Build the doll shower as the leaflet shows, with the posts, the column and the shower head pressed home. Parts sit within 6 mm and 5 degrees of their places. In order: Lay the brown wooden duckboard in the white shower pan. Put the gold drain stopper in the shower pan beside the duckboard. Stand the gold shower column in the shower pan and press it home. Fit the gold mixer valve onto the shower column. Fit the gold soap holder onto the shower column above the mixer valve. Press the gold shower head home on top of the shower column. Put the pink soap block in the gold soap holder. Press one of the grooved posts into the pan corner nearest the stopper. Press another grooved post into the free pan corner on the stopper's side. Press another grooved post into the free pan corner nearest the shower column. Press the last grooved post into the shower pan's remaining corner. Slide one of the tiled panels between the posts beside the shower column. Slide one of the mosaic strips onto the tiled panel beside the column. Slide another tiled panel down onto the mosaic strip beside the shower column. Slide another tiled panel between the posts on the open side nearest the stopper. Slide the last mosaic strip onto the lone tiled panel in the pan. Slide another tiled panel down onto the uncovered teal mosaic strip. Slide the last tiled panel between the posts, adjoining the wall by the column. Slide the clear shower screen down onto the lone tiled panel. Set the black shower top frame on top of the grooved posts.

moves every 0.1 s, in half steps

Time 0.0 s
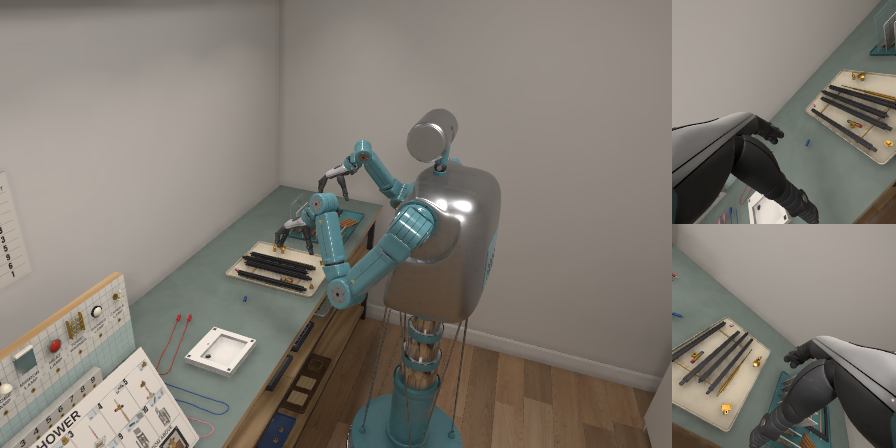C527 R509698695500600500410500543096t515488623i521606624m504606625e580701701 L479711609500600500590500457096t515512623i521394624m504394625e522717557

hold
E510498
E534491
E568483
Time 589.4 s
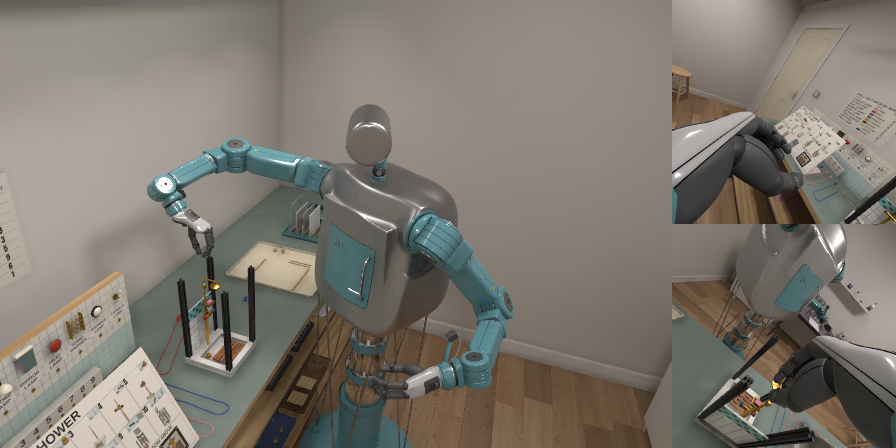C527 R410696570505600496593494464009t515535625i521559625m504560625e427640631 L541713466416526548549500587031t515477625i521430625m504430625e623703529

hold
R500500500
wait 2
B500499498
B499498491
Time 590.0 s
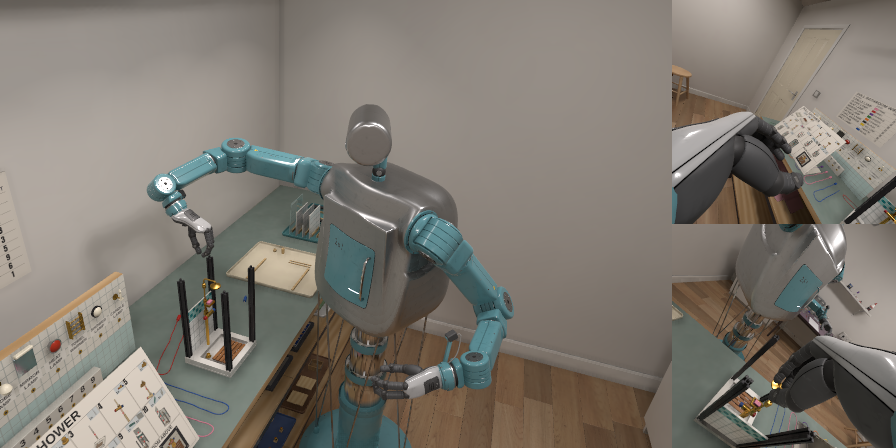C527 R410695570505600496593494464009t515535625i521559625m504560625e427640631 L540713466416526548549500587031t515477625i521430625m504430625e623703529

B497496482
B496494472
B495492463
B493490455
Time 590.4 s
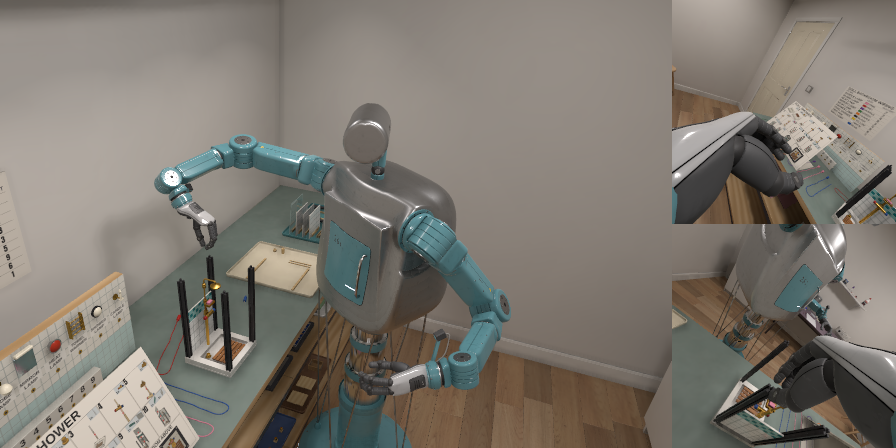C527 R411696584505600496590494457009t515535625i521559625m504560625e432640643 L532713470420526555557500583031t515477625i521430625m504430625e619703526

B492488447
B491487441
B490486435
B490485430
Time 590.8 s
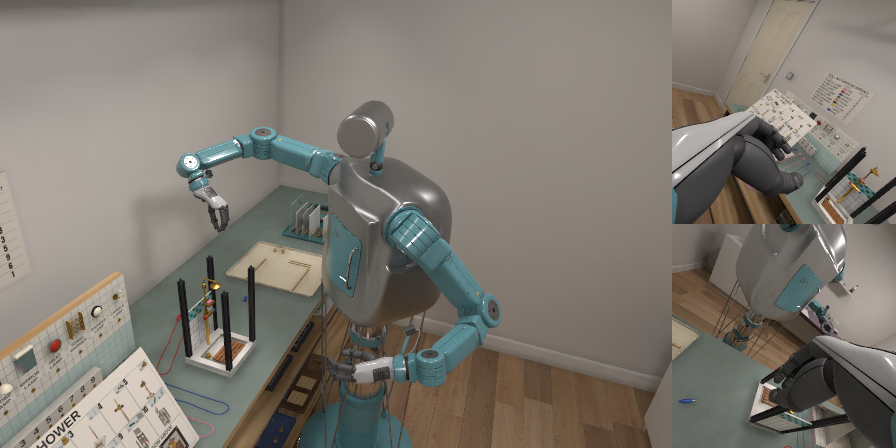C527 R415696615504600495581494441009t515535625i521559625m504560625e447640670 L513713481432526568571500571031t515477625i521430625m504430625e610704520

B489485426
B488484424
B488483422
B488483422
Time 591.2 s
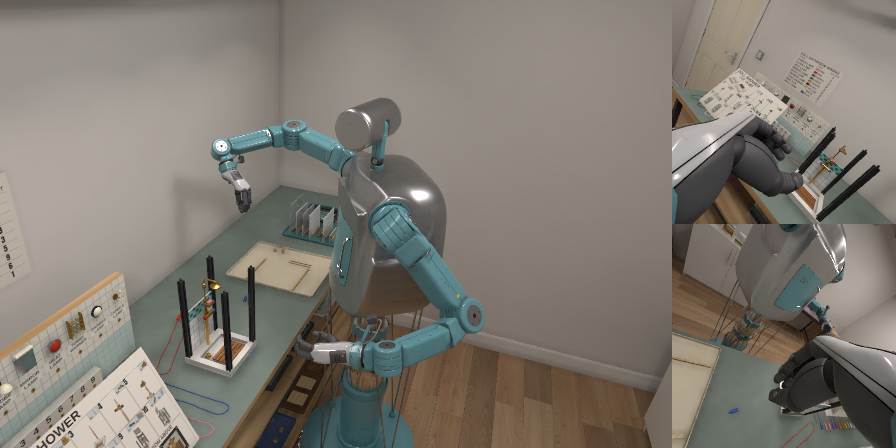C527 R430696653503600494564494424009t515535625i521559625m504560625e473640699 L493713500450526582585500552031t515477625i521430625m504430625e596704515

B488484423
B489484425
B490485428
B490486432
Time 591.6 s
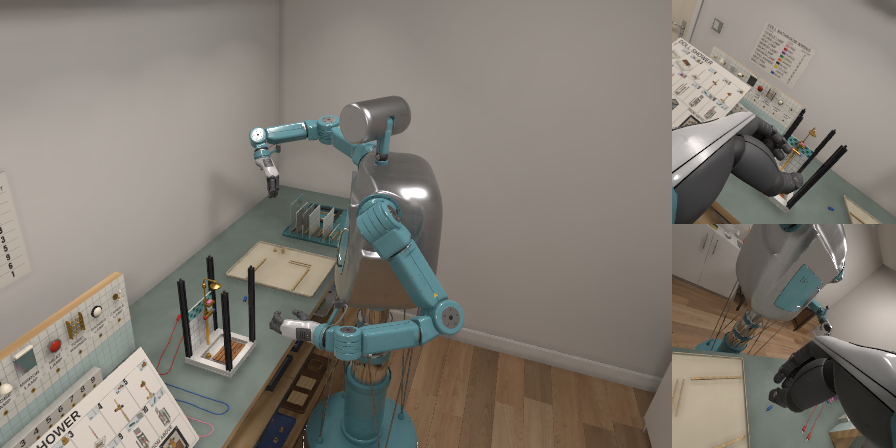C527 R452696687501600493545493411009t515535625i521559625m504560625e505640721 L478713522470526592595500531031t515477625i521430625m504430625e582704513

B490486438
B492487444
B493489451
B494492459
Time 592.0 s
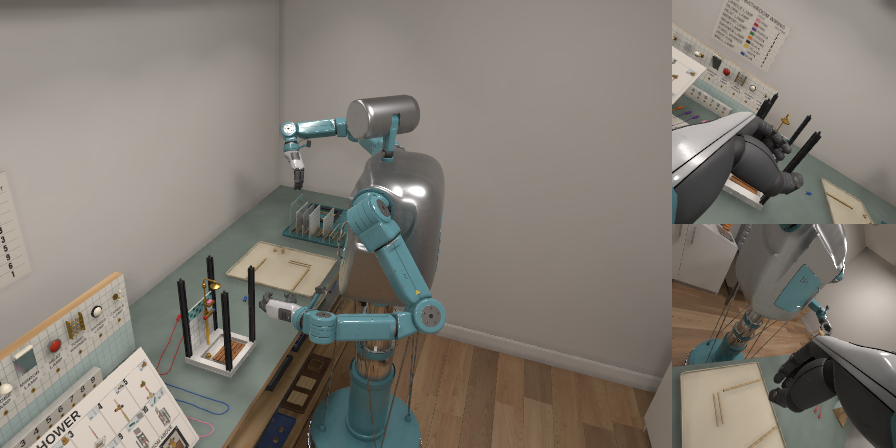C527 R475696708500600493528493404009t515535625i521559625m504560625e533640732 L471713542487526596599500513031t515477625i521430625m504430625e571703514

B495493468
B497495477
B498497486
hold
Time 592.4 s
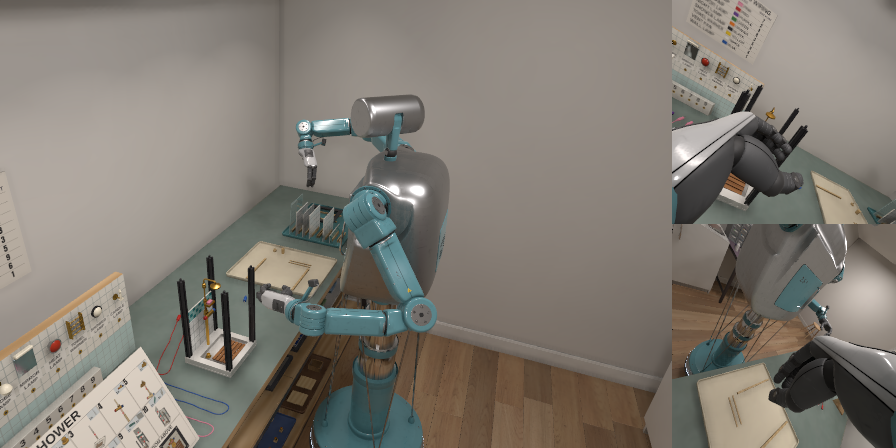C527 R485696716500600493521493402009t515535625i521559625m504560625e545640735 L469713550495526596600500506031t515477625i521430625m504430625e567703515

hold
hold
hold
hold
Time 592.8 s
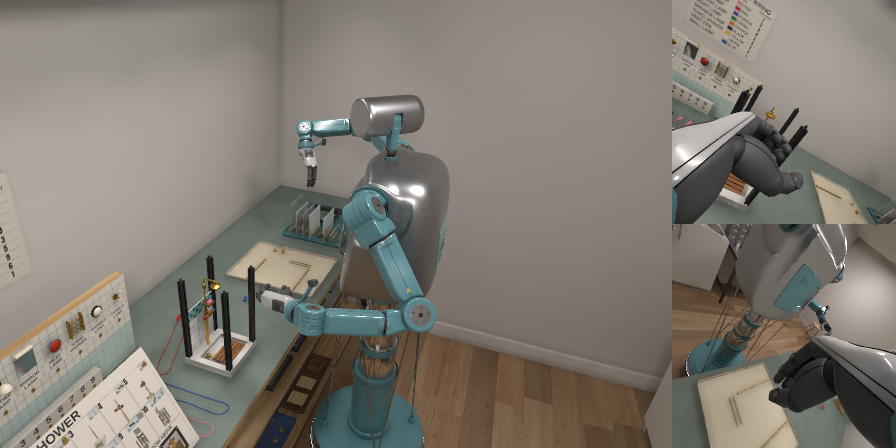C527 R485696716500600493521493402009t515535625i521559625m504560625e545640735 L469713550494526596600500506031t515477625i521430625m504430625e567703515

R501502503500504500500
R503506506500510500500t500499500i500501500
R506510510500518500500
R507514516500524500500
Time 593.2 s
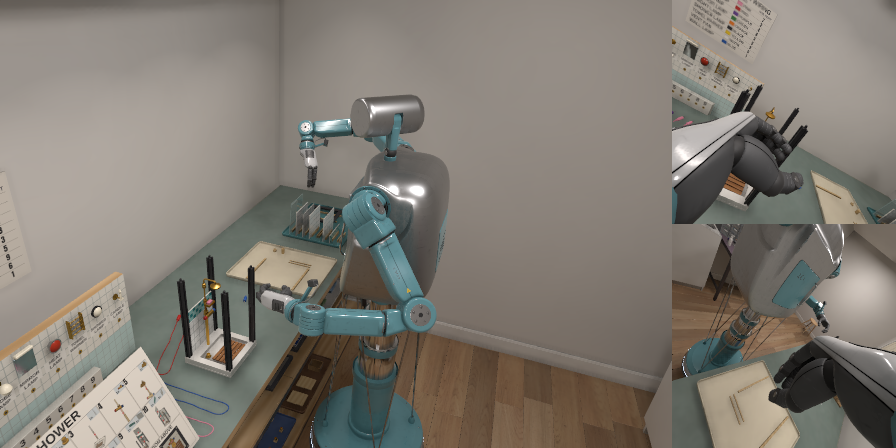C527 R486697717499600493514494401010t515534625i521559625m504560625e547641736 L469713550495526596600500506031t515477625i521430625m504430625e567703515

R511516522500530500500
R511518525500534500500m500501500
R510520526500536500500
R510522526499538502500
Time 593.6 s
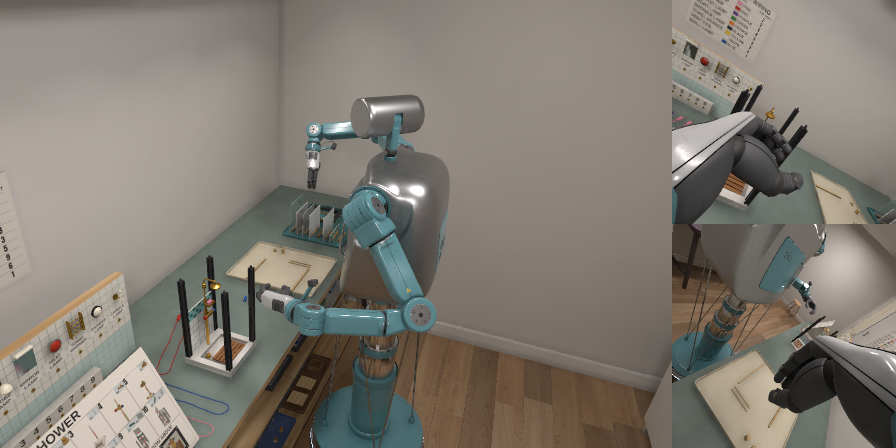C527 R488700721498600494493494400011t515534625i521560625m504560625e556643738 L469713550495526596600500506031t515477625i521430625m504430625e567703515

R513520526499538502500
R513520526500538500500t500499500i500501500
R513520526498536499500
R511522525500536500500
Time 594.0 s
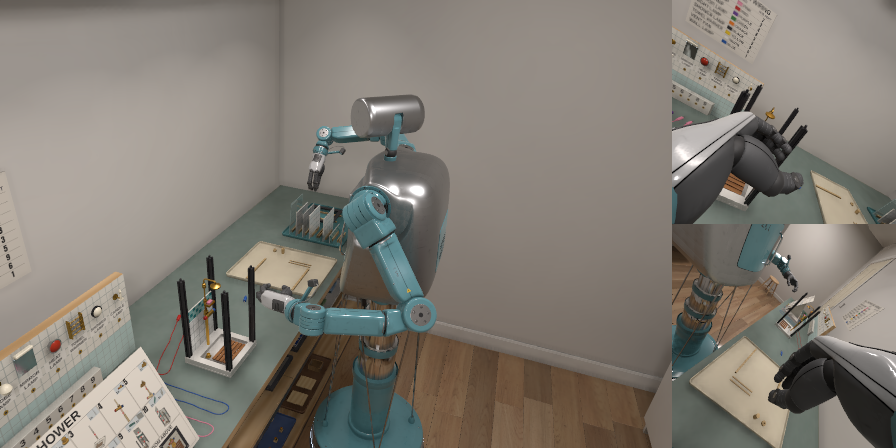C527 R491705727496600494462493408012t515533625i521560625m504560625e565645739 L469713550495526596600500506031t515477625i521430625m504430625e567703515

R511522525500536500500
R513520526500538500500
R513520526500538500500
R511520525499536502500
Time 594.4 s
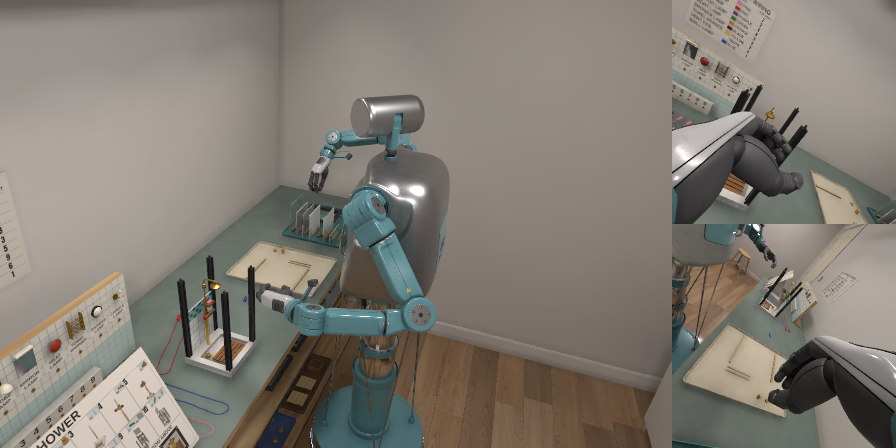C527 R493710733495600495438493421012t515533625i521561625m504560625e574647739 L469713550495526596600500506031t515477625i521430625m504430625e567703515

R511520525499536502500
R510520526500538500500t500499500m500501500
R510520526500538500500
R511522525500536500500
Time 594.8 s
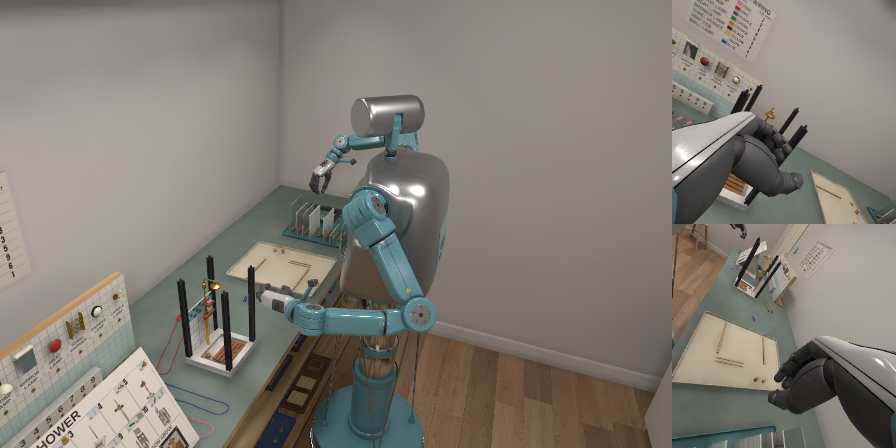C527 R495714738493600496419492441013t515532625i521561625m504561625e581649738 L469713550495526596600500506031t515477625i521430625m504430625e567703515

R513522526500536500500
R513520526500536500500i500501500
R511520525500538500500
R511522525500538500500
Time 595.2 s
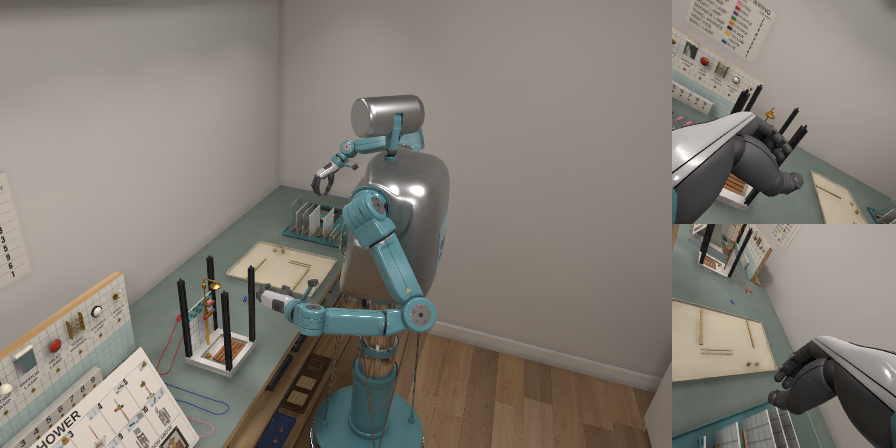C527 R498718744493600498406492465014t515532625i521561625m504561625e587650736 L469713550495526596600500506031t515477625i521430625m504430625e567703515

R511522525500536500500
R511520525500536500500t500499500m500501500
R511520525500538500500
R511520525500538500500
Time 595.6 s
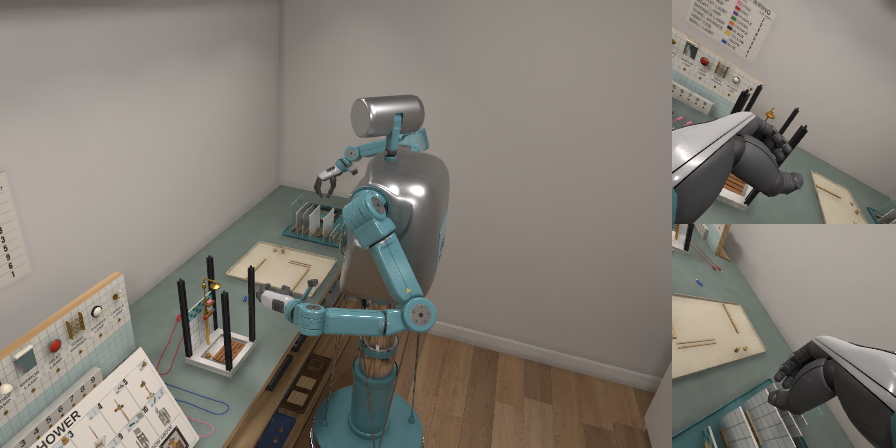C527 R500723749493600500401493492015t515532625i521562625m504562625e591650735 L469713550495526596600500506031t515477625i521430625m504430625e567703515

R511522525500536500500e510508494
R511522525500536500500i500501500
R510522526500536500500
R511524525500532500500
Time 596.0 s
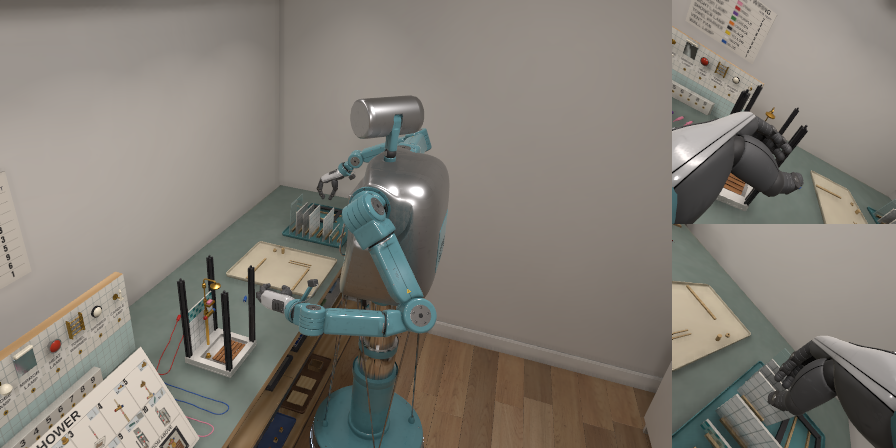C527 R502727754493600501401493516016t515531625i521562625m504562625e593651735 L469713550495526596600500506031t515477625i521430625m504430625e567704515

R510532524500524500500
R508538523500518500500
R508544523500510500500
R508548523
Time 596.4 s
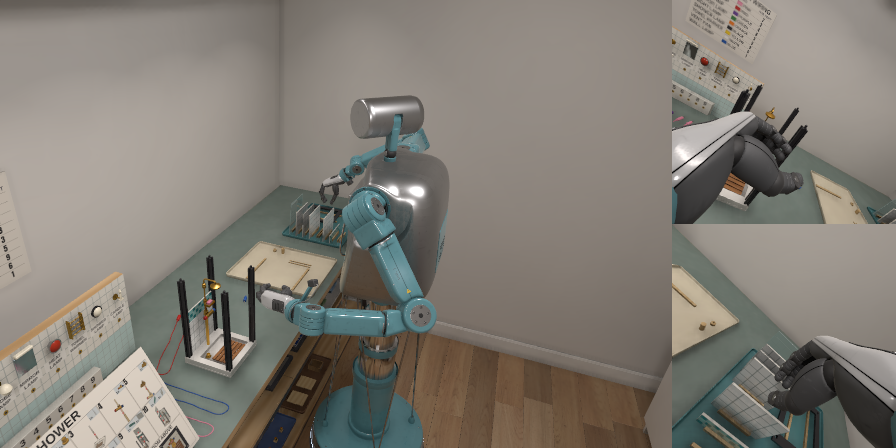C527 R504734759493600502405493532016t515531625i521563625m504562625e590652735 L469713550495526596600500506031t515477625i521430625m504430625e567704515

R505546519500502500500
R506542515
R504534509
R502526505
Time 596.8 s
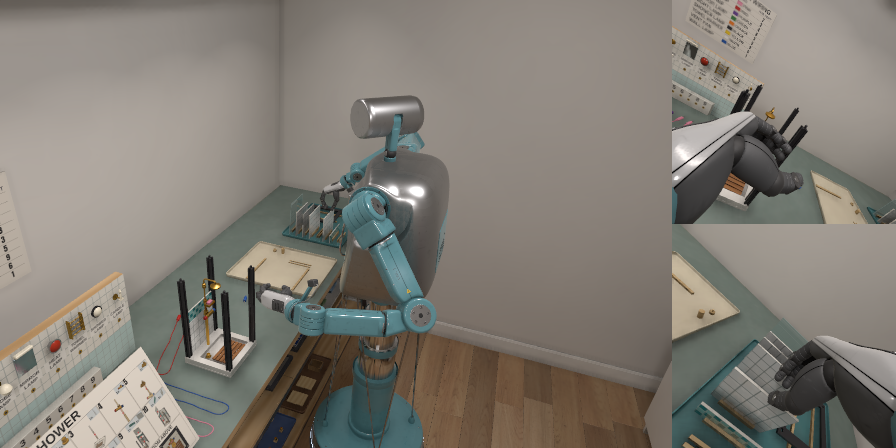C527 R505744762493600502406493533016t515531625i521563625m504562625e585653737 L469713550495526596600500506031t515477625i521430625m504430625e567704515

R503518504
R501510503
hold
hold
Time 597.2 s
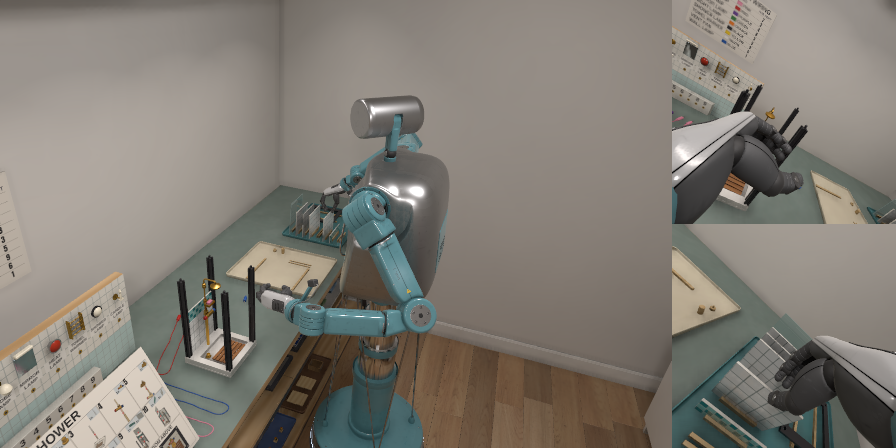C527 R506747763493600502406493533016t515531625i521563625m504562625e583654737 L469713550495526596600500506031t515477625i521430625m504430625e567704515

hold
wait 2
R501502498
R500506496
R500508496
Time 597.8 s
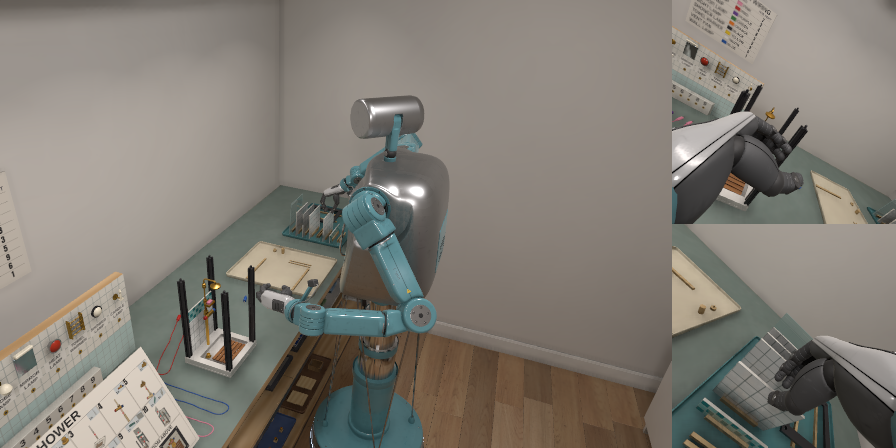C527 R506748763493600502406493533016t515531625i521563625m504562625e583654737 L469713550495526596600500506031t515477625i521430625m504430625e567704515

R499510497
R500512500
R500512500
R500512500
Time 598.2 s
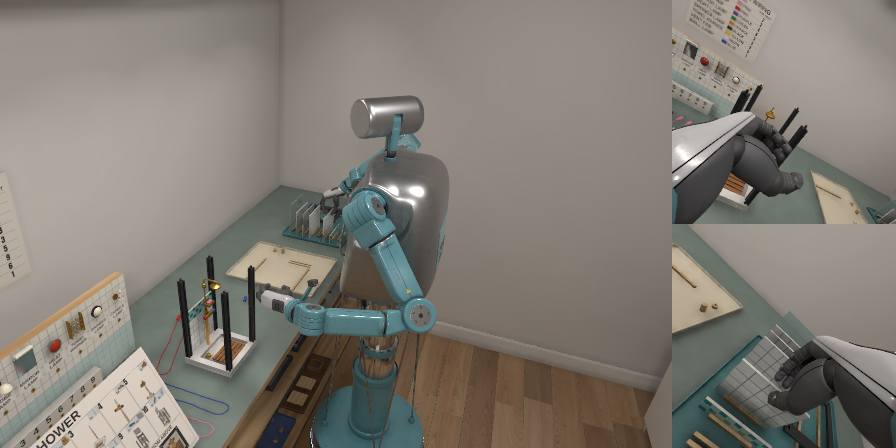C527 R506750762493600502406493533016t515531625i521563625m504562625e582655737 L469713550495526596600500506031t515477625i521430625m504430625e567704515

R502510501
R500510500
R500512500
R500510500
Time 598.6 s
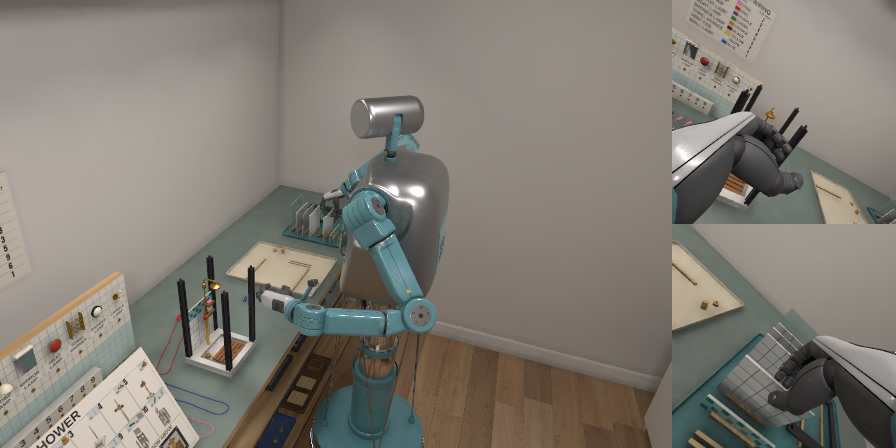C527 R506752762493600502406493533016t515531625i521563625m504562625e580656737 L469713550495526596600500506031t515477625i521430625m504430625e567704515

hold
hold
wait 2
Rt500504500i500498500m500497500
Rt500506500i500495500m500495500
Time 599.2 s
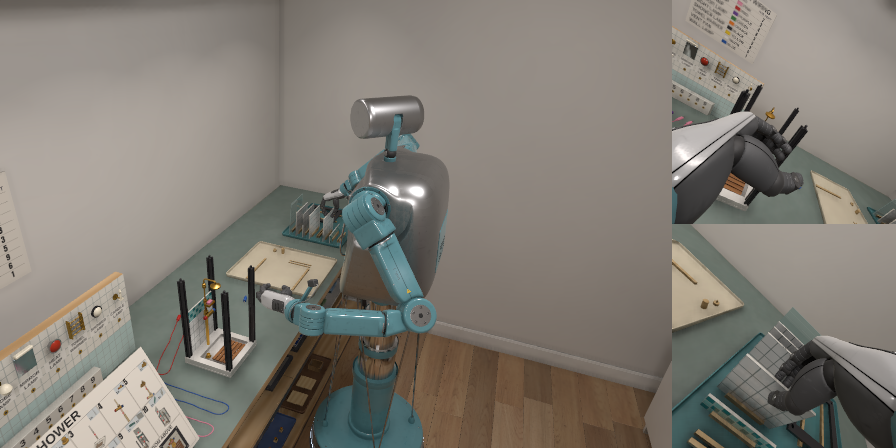C527 R506753762493600502406493533015t515532625i521562625m504562625e580656737 L469713550495526596600500506031t515477625i521430625m504430625e567704515

hold
Rt500506500i500495500m500495500
Rt500505500i500495500m500495500
Rt500505500i500495500m500495500
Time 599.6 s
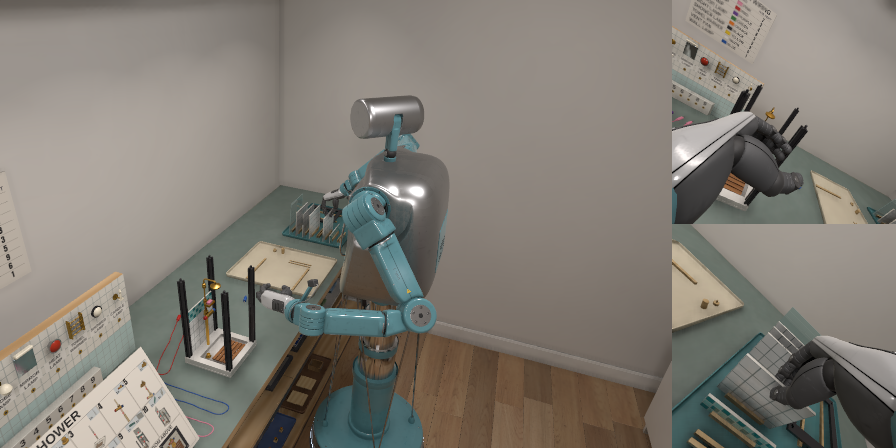C527 R506753762493600502406493533004t515538625i521557625m504557625e580656737 L469713550495526596600500506031t515477625i521430625m504430625e567704515

Rt500501500i500495500m500499500
Rt500505498i500498499m500499499
Rt501510497i500496498m501498498
Rt501514495i500494497m501496498
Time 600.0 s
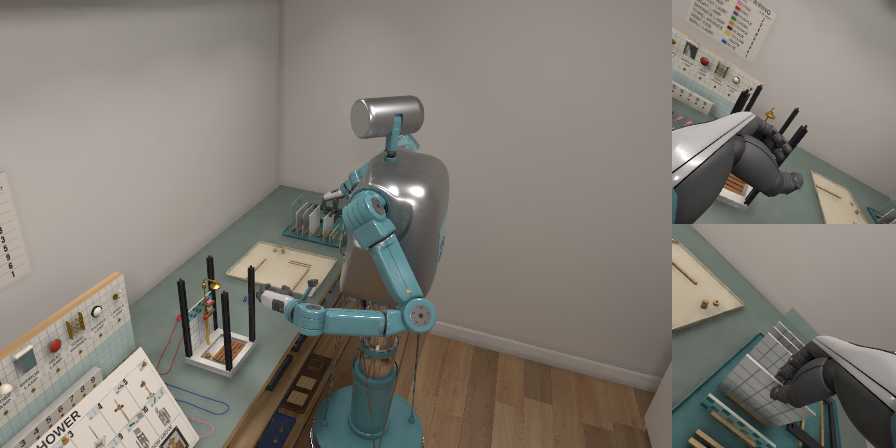C527 R506753762493600502406493533001t515539625i521555626m504555625e580656737 L469713550495526596600500506031t515477625i521430625m504430625e567704515

Rt501514495i499493497m501495498
Ri499492497m500495498
hold
Rt501512496
hold
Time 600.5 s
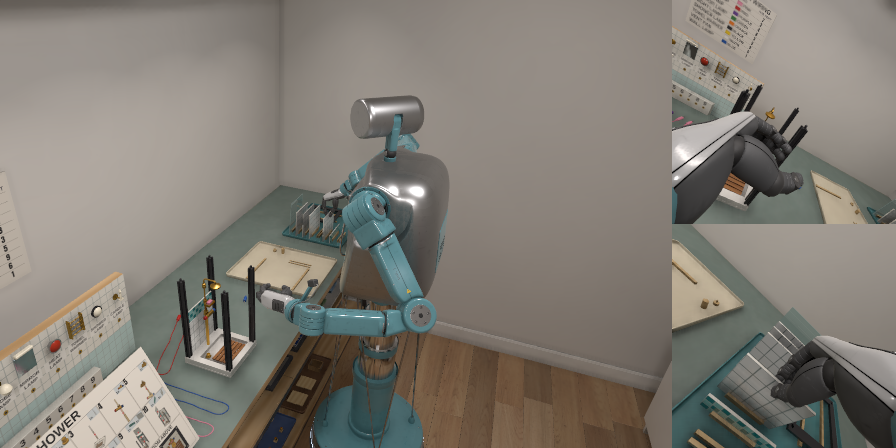C527 R506753762493600502406493533000t515541625i521555625m504555625e580656737 L469713550495526596600500506031t515477625i521430625m504430625e567704515

hold
R500496500
R500494500
R500490500
R500484500
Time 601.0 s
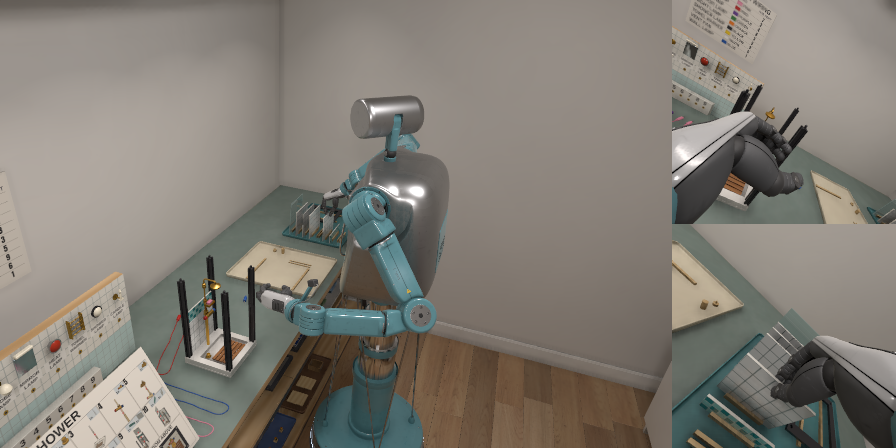C527 R506752763493600502406493533000t515540625i521555625m504555625e581656737 L469713550495526596600500506031t515477625i521430625m504430625e567704515

R500476500
R499470497
R498462495
R498454492
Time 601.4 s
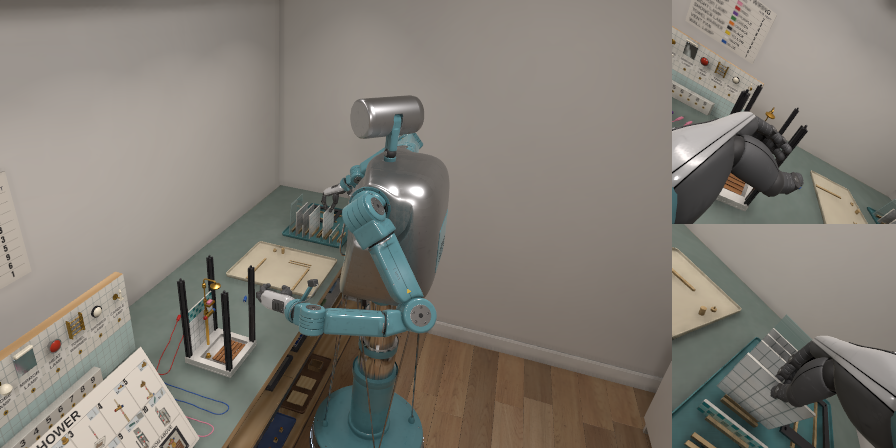C527 R506747762493600502406493533000t515540625i521555625m504555625e585653737 L469713550495526596600500506031t515477625i521430625m504430625e567704515

R498446487
R496442486
R496440486
R495438488
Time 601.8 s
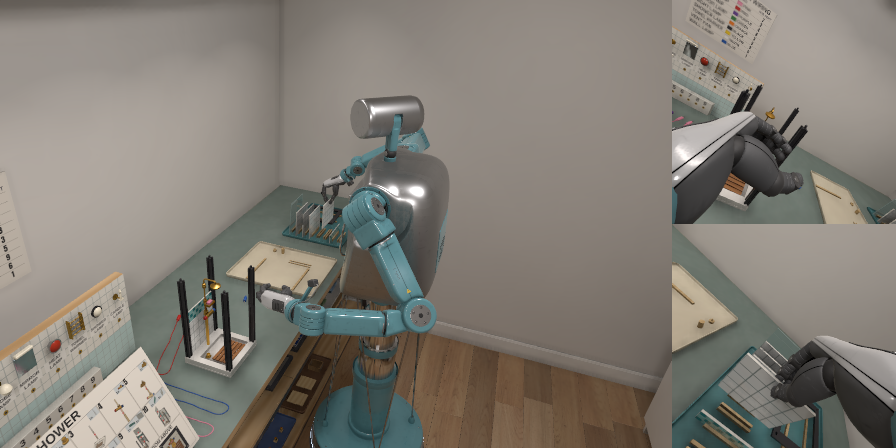C527 R505733760493600502406493533000t515540625i521555625m504555625e591651735 L469713550495526596600500506031t515477625i521430625m504430625e567704515

R495438488
R493438487
R492444482500502500500
R487448474
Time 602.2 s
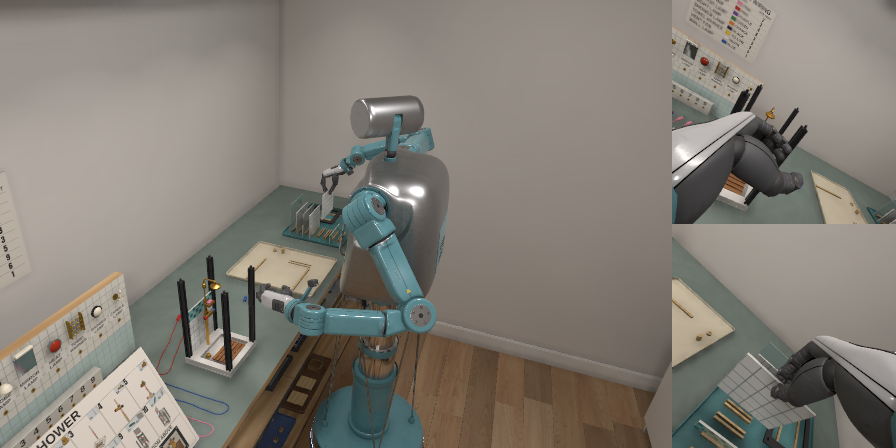C527 R504722757493600502406493533000t515540625i521555625m504555625e596649733 L469713550495526596600500506031t515477625i521430625m504430625e567704515

R477456464500504500500
R468462455500508500500
R461466446500508500500
R460468441500508500500
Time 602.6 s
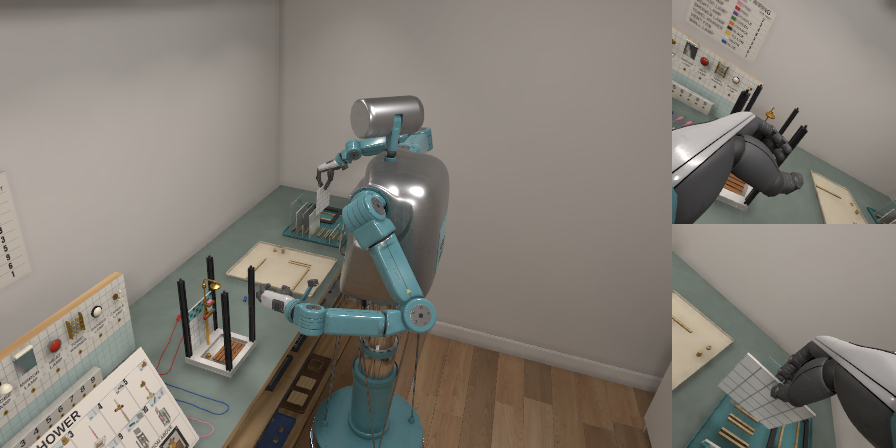C527 R499713749493600503407493537000t515540625i521555625m504555625e594649734 L469713550495526596600500506031t515477625i521430625m504430625e567704515

R458470440500510500500
R457470442500510500500
R457470442500508500500
R458470440500508500500e445492513
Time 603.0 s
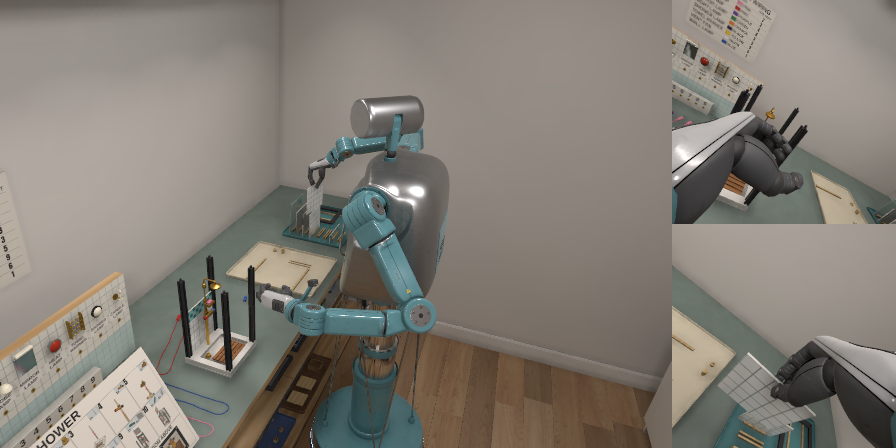C527 R489706735493600503410492544000t515541625i521555625m504555625e585649737 L469713550495526596600500506031t515477625i521430625m504430625e567704515

R458472440500510500500
R458470440500510500500
R458472440500508500500e427488508
R458470440500508500500
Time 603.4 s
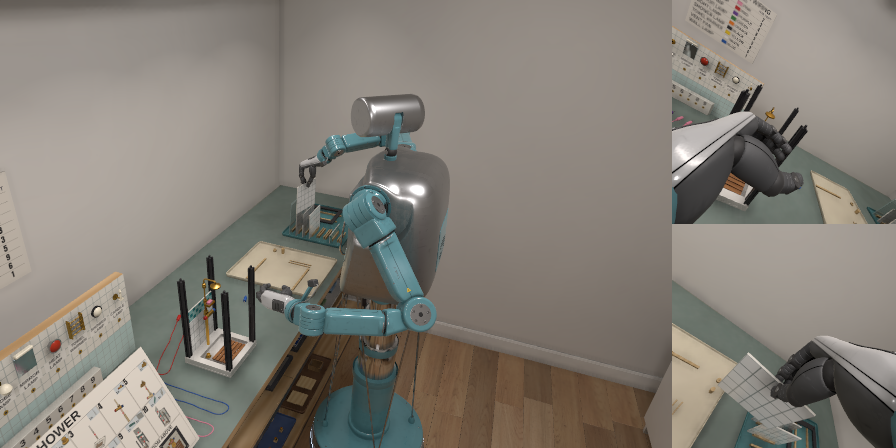C527 R480700722494600504414492550000t515541625i521555625m504555625e571647739 L469713550495526596600500506031t515477625i521430625m504430625e567703515

R458468440500508500500
R458470440500510500500
R458470440500510500500
R458470440500508500500e415478480
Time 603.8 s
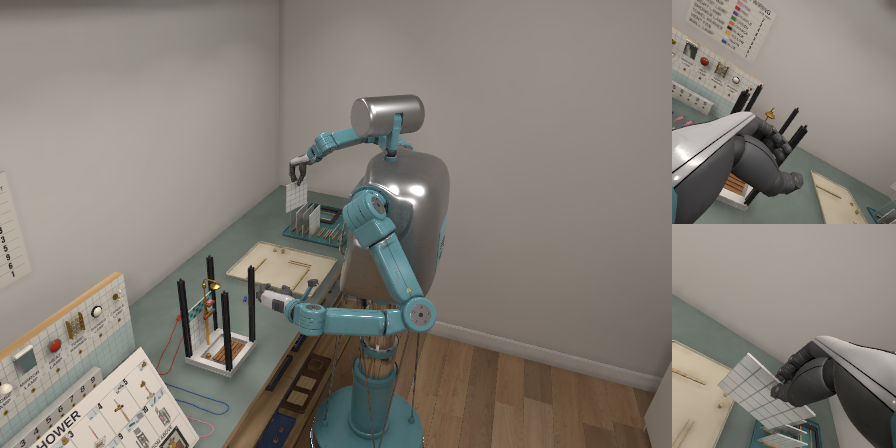C527 R471693709494600504417492556000t515541625i521555625m504555625e553644738 L469713550495526596600500506031t515477625i521430625m504430625e567703515

R458470440500508500500
R458470440500510500500
R460472441500510500500
R460468441502508501500e426472461 Le500502500
